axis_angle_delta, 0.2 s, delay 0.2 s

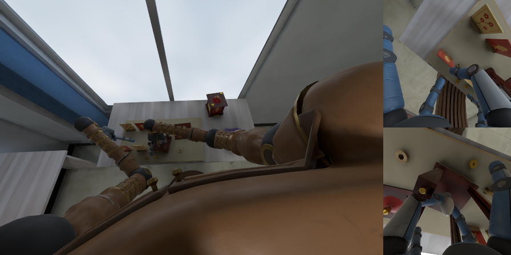R 529 97 839, 0 0 -100, 71 70 0, 29, tips 0 -25 178, 128 0 171, 0 24 178, -127 0 172. L 576 397 970, 0 0 -100, 95 -31 0, 24, tips 0 22 179, 145 0 158, 0 -21 179, -145 0 158. Camera 95 -20 1846, 41 -15 -90, -35 -94 0

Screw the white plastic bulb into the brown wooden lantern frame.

right position: 0.0 0.0 0.0; rotation: -0.06 -0.10 -0.99 4.0; gripper: 1.4; thumb: 0.0 0.6 -0.4; index: -1.1 0.0 0.6; middle: 0.0 -0.9 -0.5; ring: 0.7 0.0 0.4
left position: 0.0 0.0 0.0; gripper: 2.3; thumb: 0.0 0.0 0.0; index: 0.0 0.0 0.0; middle: 0.0 0.0 0.0; ring: 0.0 0.0 0.0
